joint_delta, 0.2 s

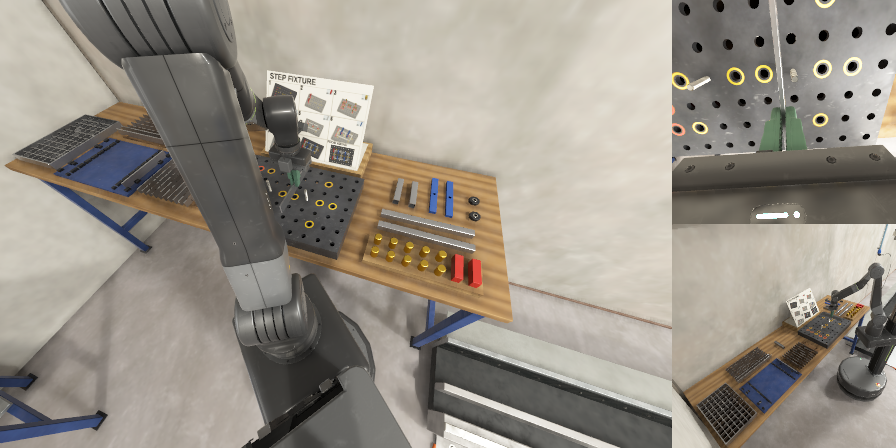R joints 21 25 99 0 56 28, 417 -207 150, 0 1 -100, -76 -65 -1, 4. Torso joints 480. Base. Head -32 54. Camera -108 -40 659, 50 -30 -81, -52 -85 0

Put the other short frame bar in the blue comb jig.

R500500500500500500496 B532526500
